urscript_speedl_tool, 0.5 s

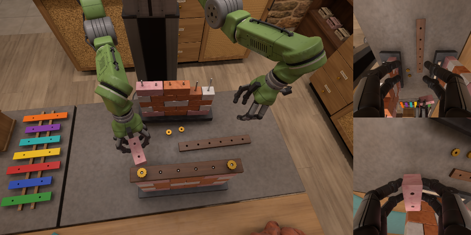R -136 641 238, 6 97 -22, 92 3 38, 33, tips 19 -24 146, 18 25 146, -18 25 146, -18 -24 146. L 248 562 343, -27 96 -2, 5 0 -100, 48, tips 18 33 147, 18 -32 146, -18 -33 147, -18 32 147. Base. Camera 782, 2 88 48, 100 -2 0

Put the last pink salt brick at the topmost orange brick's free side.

speedl(in_tool([0.028, 0.143, -0.109, -0.16, 0.03, -0.62]), a=5) # right
rq_move(217) # right
set_thumb([0.000, 0.000, 0.000]) # right
set_index([0.000, 0.000, 0.000]) # right
set_middle([0.000, 0.000, 0.000]) # right
set_ring([0.000, 0.000, 0.000]) # right
speedl(in_tool([0.000, 0.001, 0.000, 0.00, 0.00, 0.00]), a=5) # left
rq_move(157) # left
set_thumb([0.000, 0.000, 0.000]) # left
set_index([0.000, 0.000, 0.000]) # left
set_middle([0.000, 0.000, 0.000]) # left
set_ring([0.000, 0.000, 0.000]) # left
set_base([0.000, 0.000, 0.000])
